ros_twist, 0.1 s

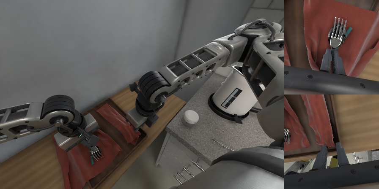R 306 -95 79, 12 16 -98, 39 -91 -10, 23. L 337 99 29, 0 0 -100, -40 92 0, 6. Base. Head -22 45. Camera 115 -30 449, 66 -27 -71, -37 -93 0

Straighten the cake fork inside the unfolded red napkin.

right_twist: {linear: {x: 0.000, y: 0.000, z: 0.000}, angular: {x: 0.00, y: 0.00, z: 0.00}}
right_gripper: {position: 0.023}
left_twist: {linear: {x: -0.017, y: -0.011, z: 0.005}, angular: {x: 0.00, y: 0.00, z: 0.00}}
left_gripper: {position: 0.004}
cmd_vel: {linear: {x: 0.000, y: 0.000}, angular: {z: 0.00}}
head: {pan: 0.00, tilt: 0.00}
